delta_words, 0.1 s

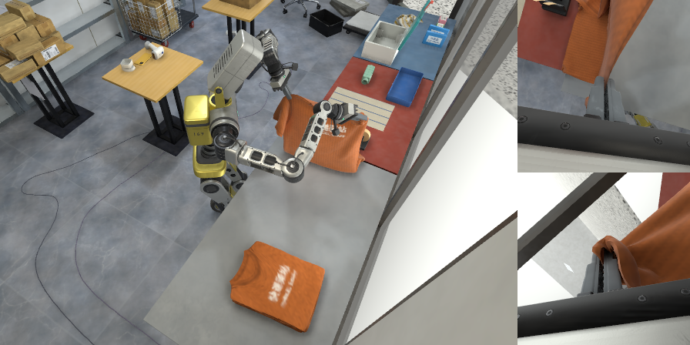R 462 952 1020, 93 35 12, -37 85 37, 3. L 150 957 1173, 46 88 -12, -41 10 -91, 2. Base. Camera 1391, 1 80 60, 100 -1 0

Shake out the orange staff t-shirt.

R left 8 down 20 near 17 cw 2 tipleft 2 open 2 L left 8 down 19 near 18 tipleft 2 close 2 B500500500
